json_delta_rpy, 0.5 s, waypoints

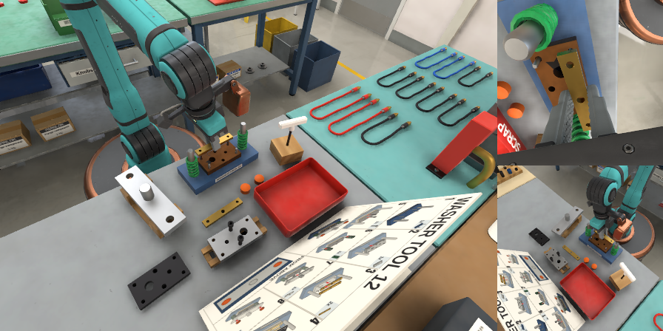R 453 131 79, -3 19 -98, -99 -14 0, 18. Camera 892 -63 575, -51 37 -77, 52 85 6

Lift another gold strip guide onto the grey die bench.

{"arm": {"position": {"x": 39.2, "y": 4.7, "z": 17.8}, "grip": 0.00}}
